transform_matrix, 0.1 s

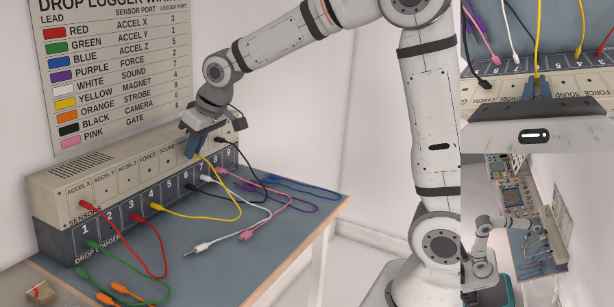R 600 44 952, 41 0 -91, 0 100 0, 11. Camera -14 752 1340, 54 -75 -39, -81 -58 0
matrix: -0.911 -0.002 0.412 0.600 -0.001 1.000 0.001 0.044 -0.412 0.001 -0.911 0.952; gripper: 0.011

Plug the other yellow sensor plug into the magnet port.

matrix: -0.909 -0.001 0.416 0.610 -0.001 1.000 0.000 0.044 -0.416 0.000 -0.909 0.952; gripper: 0.000
